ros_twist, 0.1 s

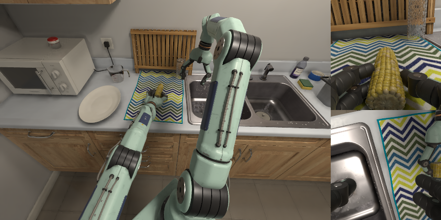R 466 -675 392, 9 17 -98, 89 43 16, 90, tips 0 -58 177, 15 55 178, -15 55 178. L 667 -575 215, 58 -77 -27, -80 -60 0, 35, tips 0 31 176, 15 -26 178, -15 -26 178. Camera 30 -56 892, 51 -47 -71, -68 -73 0

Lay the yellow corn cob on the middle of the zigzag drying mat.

right_twist: {linear: {x: 0.000, y: 0.000, z: 0.000}, angular: {x: 0.00, y: 0.00, z: 0.00}}
right_gripper: {position: 0.091}
right_thumb: {thumb_x: 0.000, thumb_y: 0.000, thumb_z: 0.000}
right_index: {index_x: 0.000, index_y: 0.000, index_z: 0.000}
right_middle: {middle_x: 0.000, middle_y: 0.000, middle_z: 0.000}
left_twist: {linear: {x: -0.002, y: -0.003, z: -0.026}, angular: {x: 0.00, y: 0.00, z: 0.00}}
left_gripper: {position: 0.020}
left_thumb: {thumb_x: 0.000, thumb_y: 0.000, thumb_z: 0.000}
left_index: {index_x: 0.000, index_y: 0.000, index_z: 0.000}
left_middle: {middle_x: 0.000, middle_y: 0.000, middle_z: 0.000}
